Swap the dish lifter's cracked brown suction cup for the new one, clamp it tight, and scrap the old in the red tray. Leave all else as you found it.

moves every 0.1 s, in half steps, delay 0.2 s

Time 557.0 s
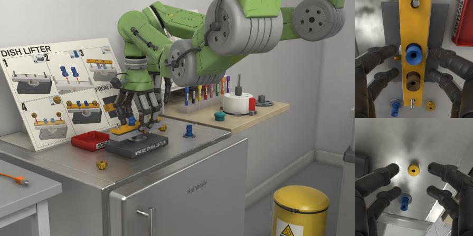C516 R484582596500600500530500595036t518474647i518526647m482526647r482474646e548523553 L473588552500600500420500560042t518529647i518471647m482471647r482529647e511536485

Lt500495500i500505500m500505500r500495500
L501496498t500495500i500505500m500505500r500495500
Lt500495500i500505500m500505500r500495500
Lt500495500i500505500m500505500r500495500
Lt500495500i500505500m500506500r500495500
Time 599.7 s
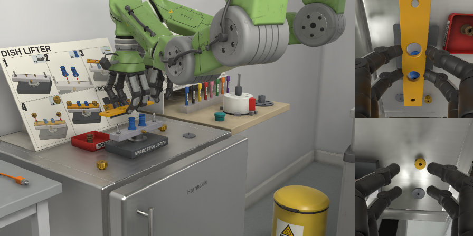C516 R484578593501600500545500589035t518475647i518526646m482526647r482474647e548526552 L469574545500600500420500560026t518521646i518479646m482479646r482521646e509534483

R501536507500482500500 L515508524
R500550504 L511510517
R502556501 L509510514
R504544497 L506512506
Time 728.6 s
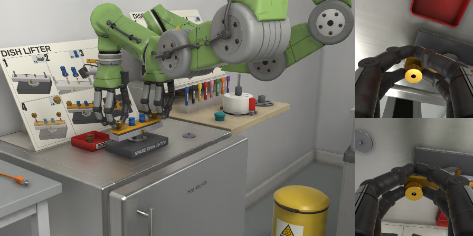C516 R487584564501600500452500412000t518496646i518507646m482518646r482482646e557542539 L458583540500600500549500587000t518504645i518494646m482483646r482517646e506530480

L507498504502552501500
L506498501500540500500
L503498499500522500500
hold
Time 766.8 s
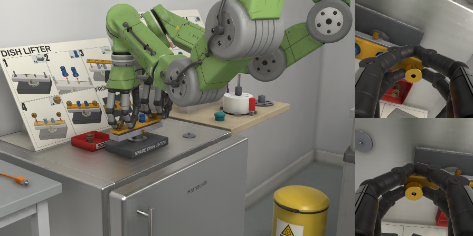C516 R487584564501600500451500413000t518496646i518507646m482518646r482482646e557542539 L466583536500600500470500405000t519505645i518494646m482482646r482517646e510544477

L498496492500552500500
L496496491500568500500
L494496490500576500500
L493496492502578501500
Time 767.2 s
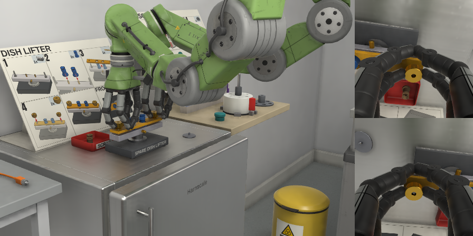C516 R487584564501600500451500413000t518496646i518507646m482518646r482482646e557542539 L465583534500600500438500422000t519505645i518494646m482483646r482517646e510543476

L491498495502576501500
L491498495500576500500
L490498497500578500500
L489498499500578500500
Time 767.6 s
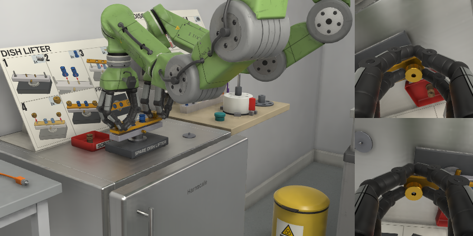C516 R487584564501600500451501413000t518496646i518507646m482518646r482482646e557542539 L463583533500600500405500468000t519505645i518494646m482483646r482518646e510541475

L489496499502578501500
L488496501502576501500
L489496503499576502500
L489496503499578502500m500524489
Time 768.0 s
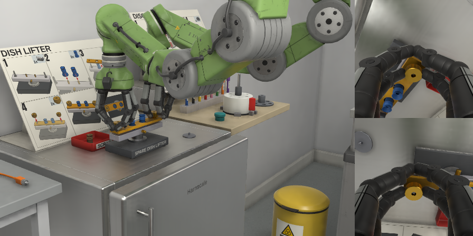C516 R487584564501600500451500413000t518496646i518507646m482518646r482482646e557542539 L461583533500600500403500526000t519505645i518494646m482482646r482517646e508539475

L491496504502578501500
L493498505502576501500
L494498506500576500500
L496498507500578500500
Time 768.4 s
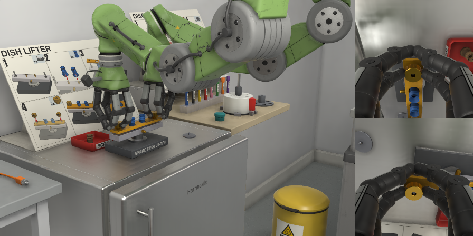C516 R487584564501600500451500413000t518496646i518507646m482518646r482482646e557542539 L458583534500600500433500575000t519505645i518494646m482482646r482517646e507536476

L498498508502578501500
L498498508502576501500
L500498509500576500500
L502498510500578500500r500475488
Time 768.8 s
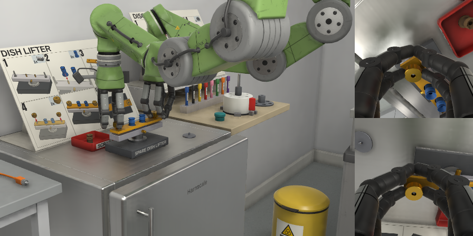C516 R487584564501600500452500413000t518496646i518507646m482518646r482482646e557542539 L457583537500600500485500599000t519505645i518494646m482482646r482517646e506534478

L503498511500578500500
L505500512500578500500
L506500510500578500500
L507498508502576501500
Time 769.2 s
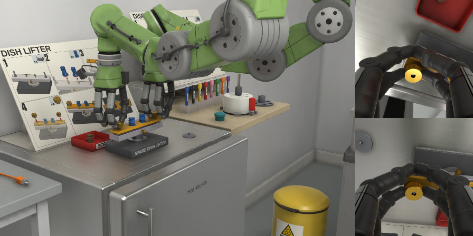C516 R487584564501600500452500413000t518496646i518507646m482518646r482482646e557542539 L458583539500600500542501591000t519505645i518494646m482482646r482517646e506531480

L508498506502566501500
L508498502500554500500
L504498500500534500500
L503498499500514500500
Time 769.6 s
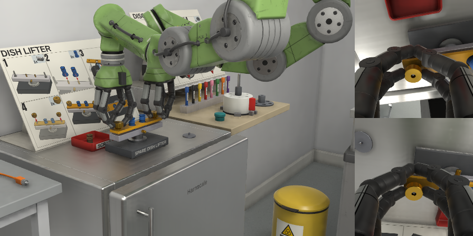C516 R487584564501600500451500413000t518496646i518507646m482518646r482482646e557542539 L459583541500600500581500559000t519505645i518494646m482482646r482517646e506529480

hold
hold
hold
hold
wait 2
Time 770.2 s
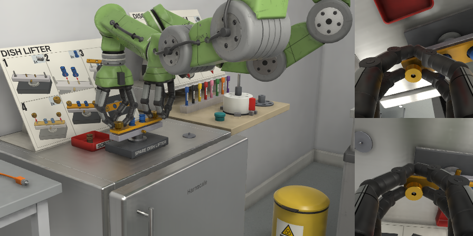C516 R487584564501600500452500413000t518496646i518507646m482518646r482482646e557542539 L459583541500600500584500554000t519505645i518494646m482482646r482517646e507529480

Lt500487493i500522488m500522491r500477490
Lt500499497i500508495m500512495r500488495
Lt500513501i500489500m500499500r500501500
Lt500519501i500481501m500494501r500507501
Lm500493501r500507501
Lm500494500r500507500
Lm500497500r500503500
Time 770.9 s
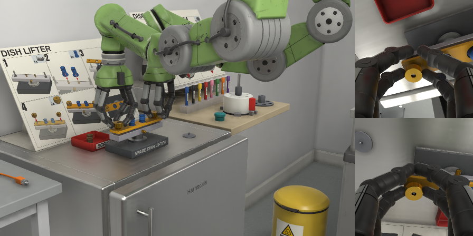C516 R487584564501600500451500413000t518496646i518507646m482518646r482482646e557542539 L459583541500600500584500554019t519519646i518484646m482479646r482521647e507529480

Lm500499500r500500499
Lm500501500r500499500
hold
L500498496500488500500
L497498494500462500500
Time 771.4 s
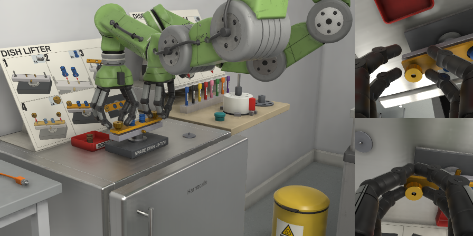C516 R487584564501600500451500413000t518496646i518507646m482518646r482482646e557542539 L459583541500600500584500554033t519524646i518476647m482475646r482525647e507529480

L494500490500432500500
L493500487502408501500
L493500483502394501500
L496500482500390500500
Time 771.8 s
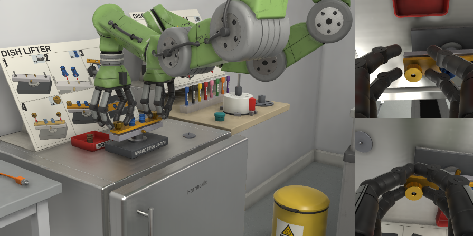C516 R487584564501600500451500413000t518496646i518507646m482518646r482482646e557542539 L458583539499600500542500591033t519524646i518476647m482476646r482524647e506531479

L499498481500390500500
L503498481500390500500
L508498481500390500500
L509500484500388500500
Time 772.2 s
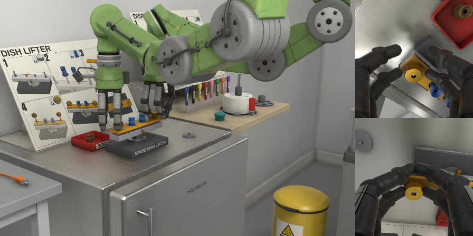C516 R487584564501600500451500413000t518496646i518507646m482518646r482482646e557542539 L457583536500600500471500596033t519524646i518476647m482476646r482524647e507534477

L512500486500388500500
L515498490500390500500
L517498493501390498500
L518498496501390498500
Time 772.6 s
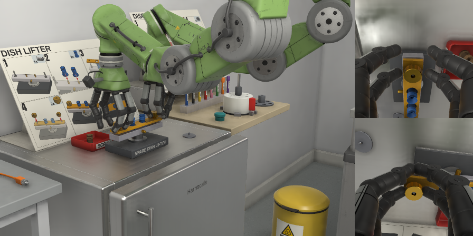C516 R487584564501600500451500413000t518496646i518507646m482518646r482482646e557542539 L460583533499600500409499542033t519524646i518476647m482476646r482524647e508539475

L517498498498390499500
L517498502498390499500
L517498507500388500500
L513498509500388500500
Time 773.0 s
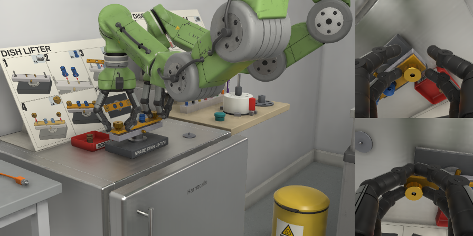C516 R487584564501600500451500413000t518496646i518507646m482518646r482482646e557542539 L463583533500600500408500462033t519524646i518476647m482476646r482524647e510542475

L511500508500398500500
L509500509500416500500
L506498506501442498500
L504498502502472501500
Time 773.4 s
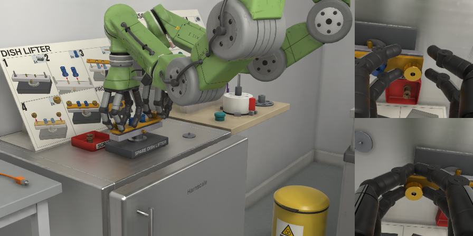C516 R487584564501600500451500413000t518496646i518507646m482518646r482482646e557542539 L466583535500600499459499409033t519524646i518476647m482476646r482524647e510544477

L503500499500492500500
hold
hold
Lt500496500i500505500m500505500r500495500
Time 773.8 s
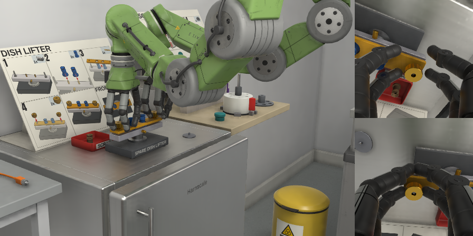C516 R487584564501600500451500413000t518496646i518507646m482518646r482482646e557542539 L466583536500600500471500404033t519524646i518476647m482476646r482524647e510544477

hold
Lt500496500i500505500r500495500
Lt500496500i500505500m500505500r500495500
Lt500496500i500505500m500505500r500495500
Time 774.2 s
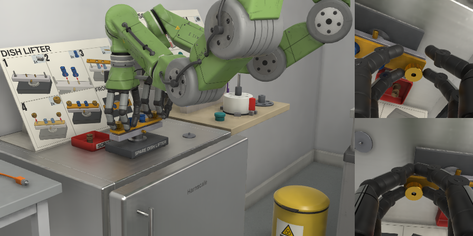C516 R487584564501600500451500413000t518496646i518507646m482518646r482482646e557542539 L466583536500600500470500405025t519521646i518480647m482480646r482520647e510544477

Lt500496500i500505500m500499500r500499500
L502498496t500496500i500505500m500499499
Lt500496500i500505500m500499499r500500499
Lt500496500i500505500
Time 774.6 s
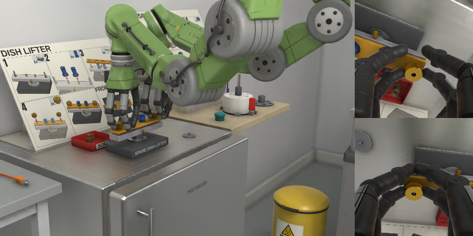C516 R487584564501600500451500413000t518496646i518507646m482518646r482482646e557542539 L466583536500600500470500405014t519516646i518485647m482480647r482519647e510544477

Lt500496500i500505500
Lt500496500i500505500m500499500
L501498498t500496500i500505500
Lt500496500i500505500
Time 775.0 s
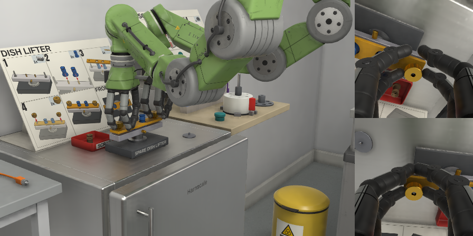C516 R487584564501600500451500413000t518496646i518507646m482518646r482482646e557542539 L466583536500600500470500405004t519511646i518491647m482479646r482519647e510544477

Lt500496500
Lt500496500
Lt500496498i500508496m500507498r500493498
Lt500498500i500502499m500501500r500499500
Lt500497499m500504500r500501500
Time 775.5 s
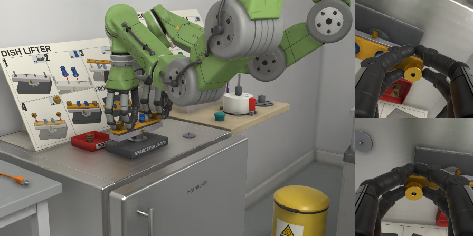C516 R487584564501600500451500413000t518496646i518507646m482518646r482482646e557542539 L466583536500600500470500405000t519507647i518494647m482480646r482518646e510544477

Lt500493497i500510495m500507498r500492497
Lt500487493i500520489m500517493r500482493
Lt500482490i500528483m500525489r500474488
Li500527484
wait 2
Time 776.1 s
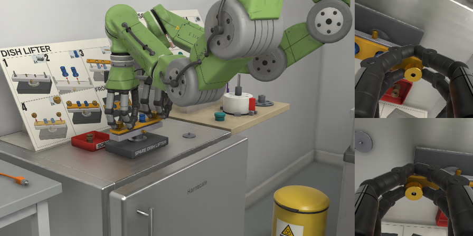C516 R487584564501600500451500413000t518496646i518507646m482518646r482482646e557542539 L466583536500600500470500405000t519505646i518495646m482482646r482517646e510544477

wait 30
L501498498502508501500
L502498496502526501500
L499496493500548500500r500476489
L497496489500566500500
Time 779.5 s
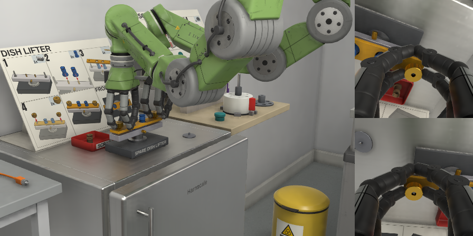C516 R487584564501600500451500413000t518496646i518507646m482518646r482482646e557542539 L466583536500600500462500407000t519505646i518495646m482482646r482517646e510544476

L494498490500574500500
L494498490500576500500
L491498491500578500500
L490498493499578502500
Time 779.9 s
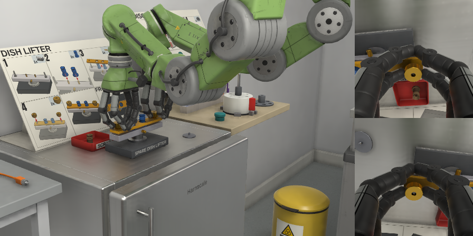C516 R487584564501600500451500413000t518496646i518507646m482518646r482482646e557542539 L464583534501600500421500439000t519505646i518495646m482482646r482517646e510543475

L489498494501576503500
L488498496502576501500
L489496499500578500500
L491498500500578500500
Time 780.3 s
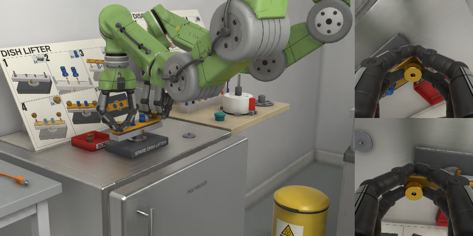C516 R487584564500600500451500413000t518496646i518507646m482518646r482482646e557542539 L462583533500600500400500492000t519505646i518495646m482481646r482516645e509541475

L490498502500578500500
L490496502502576501500
L492496502502576501500
L493498505502578501500
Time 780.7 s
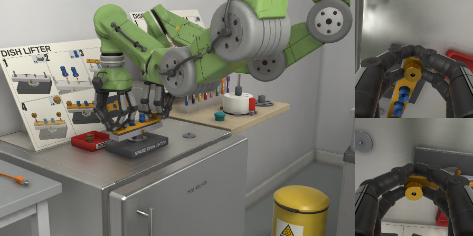C516 R487584564501600500451500413000t518496646i518507646m482518646r482482646e557542539 L460583534500600500413500549000t519505646i518495646m482482646r482516645e508538476

L492498507499578502500
L494498506499576502500
L494498506502576501500
L495498509502578501500
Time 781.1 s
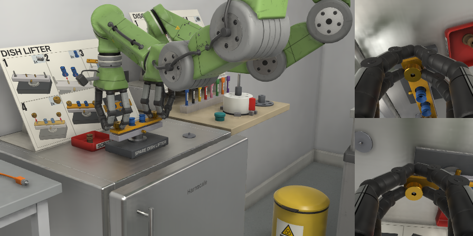C516 R487584564500600500452500413000t518496646i518507646m482518646r482482646e557542539 L458583535500600499454501589000t519505646i518495646m482482646r482517645e507535477

L497498510500578500500
L499498511500576500500
L499498511502576501500
L502496510502578501500
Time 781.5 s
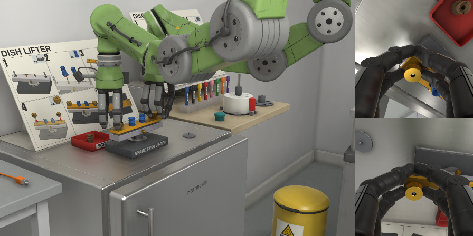C516 R487584564500600500452500413000t518496646i518507646m482518646r482482646e557542539 L457583538500600500510500599000t519505646i518495646m482482646r482516645e506532479

L504496509500578500500
L504498509500576500500
L505496507502570501500
L504496505502560501500
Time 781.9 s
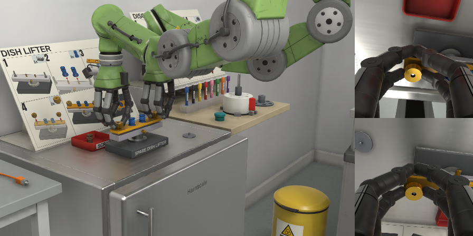C516 R487584564501600500451500413000t518496646i518507646m482518646r482482646e557542539 L458583540500600500563500578000t519505646i518495646m482482646r482517645e506530480

L504498502502542501500
L502498501500520500500
hold
hold
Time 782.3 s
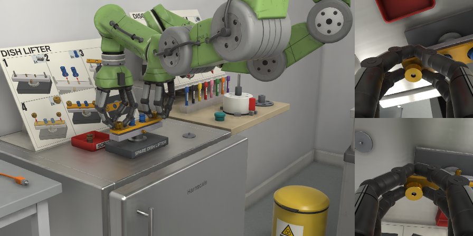C516 R487584564500600500451500413000t518496646i518507646m482518646r482482646e557542539 L459583541500600500584500554000t519505646i518495646m482482646r482517646e506529480

L498496499
hold
hold
L501498498500500500500
hold
hold
hold
L501498498500500500500
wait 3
Lt500484491i500526485
Lt500492494i500516490m500516493r500483493
Lt500507499i500496498m500504498r500496498
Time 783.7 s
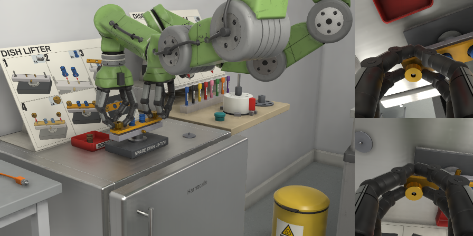C516 R487584564500600500451500413000t518496646i518507646m482518646r482482646e557542539 L460583541500600500585500553000t519505646i518495646m482482646r482517646e506529480

Lt500517501i500482500m500495501r500506501
Lt500517501i500480501m500494501r500507501
Li500484502m500493501r500507501
Lm500496501r500504501
Lm500499500r500501500
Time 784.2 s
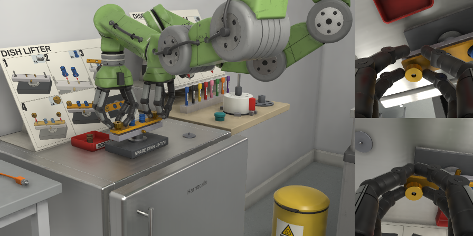C516 R487584564501600500451500413000t518496646i518507646m482518646r482482646e557542539 L459583541500600500585500553025t519521646i518480646m482478646r482522646e506529480

hold
hold
L502500496500494500500
L497500496502470501500
L494498494502444501500
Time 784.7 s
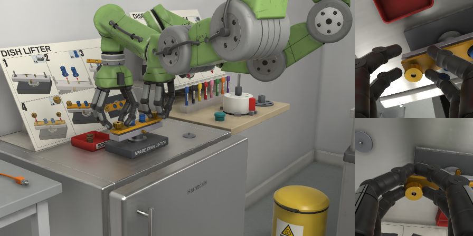C516 R487584564501600500451500413000t518496646i518507646m482518646r482482646e557542539 L459583541501600500584500555032t519524646i518476647m482476647r482524647e506529480

L494496490500418500500
L494498486500398500500
L494498481499390502500
L498498478499390502500
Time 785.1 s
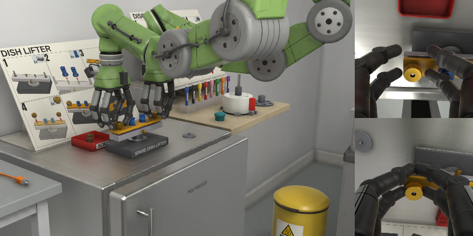C516 R487584564501600500451500413000t518496646i518507646m482518646r482482646e557542539 L458583539500600500540500592032t519524646i518476647m482476647r482524647e506531479

L504498480500390500500
L508498481500390500500
L509500482500390500500
L511500483500390500500
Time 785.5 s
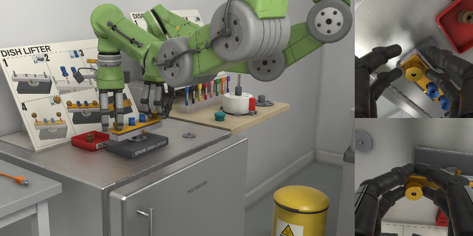C516 R487584564501600500451500413000t518496646i518507646m482518646r482482646e557542539 L458583535500600500459500591032t519524646i518476647m482476647r482524647e507535477

L514498487500390500500
L515500492500388500500
L517500498501388498500
L516498500501390498500
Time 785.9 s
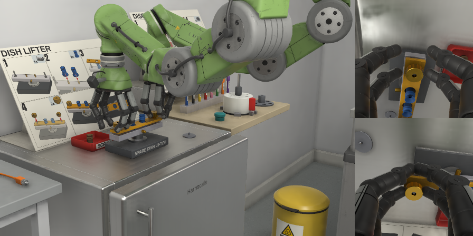C516 R487584564501600500451500413000t518496646i518507646m482518646r482482646e557542539 L461583533499600500405499531032t519524646i518476647m482476647r482524647e509540475

L517496502498390499500
L519498503498388499500
L517498507500390500500
L514498508500392500500
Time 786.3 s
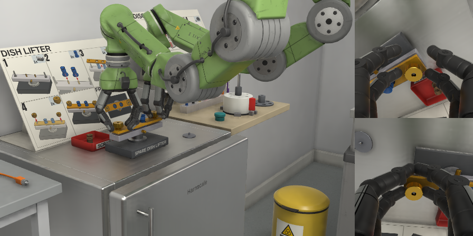C516 R487584564501600500451500413000t518496646i518507646m482518646r482482646e557542539 L464583534500600500413500450032t519524646i518476647m482476647r482524647e510542475

L511498508500408500500
L507498508500430500500
L504498505501460498500
hold
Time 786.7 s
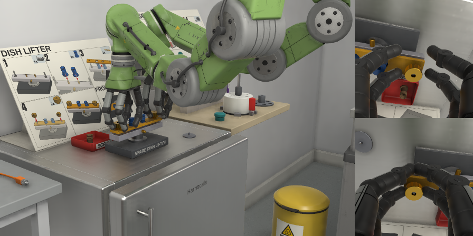C516 R487584564501600500451500413000t518496646i518507646m482518646r482482646e557542539 L466583536500600500464499407032t519524646i518476647m482476647r482524647e510544477

hold
Lt500498500i500503500m500503500r500497500
Lt500496500i500505500m500505500r500495500
Li500505500r500495500
Lt500496501i500505500m500505500r500495500
